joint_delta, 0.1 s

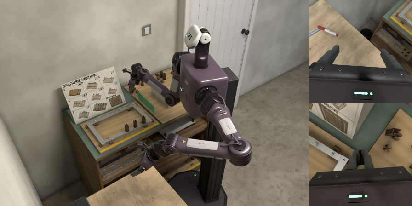R joints 7 0 57 104 4 -93 -30, 350 -568 118, 23 -14 -96, -52 -85 0, 15. L joints 117 92 -127 128 -42 -9 90, 473 274 265, 56 -32 -77, -50 -87 0, 110. Torso joints 889. Base. Camera 599 1207 1425, -18 -76 -63, -97 25 -2

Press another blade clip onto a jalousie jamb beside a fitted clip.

R432487373549555505630485 B500500500
